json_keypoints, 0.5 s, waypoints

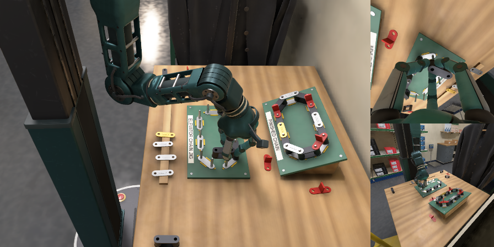R 333 -116 77, -5 0 -100, -100 3 5, 13, tips 0 -15 152, 12 7 152, -13 8 152. Base. Camera 177 -681 752, 4 71 -70, 100 -5 1
{"arm": {"points": [338.3, -115.7, 196.9, 349.0, -116.1, 76.2, 316.3, -115.0, 77.8], "thumb": [0.0, -14.7, 152.0], "index": [12.3, 7.1, 152.2], "middle": [-13.1, 7.6, 151.7]}, "base": [0.0, 0.0, 0.000]}

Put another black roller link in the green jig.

{"arm": {"points": [330.8, -111.1, 189.3, 334.7, -111.3, 69.0, 314.7, -110.5, 70.0], "thumb": [0.0, -3.7, 146.9], "index": [-2.5, -0.8, 144.1], "middle": [-0.2, 0.1, 144.3]}, "base": [0.1, 0.0, 0.000]}
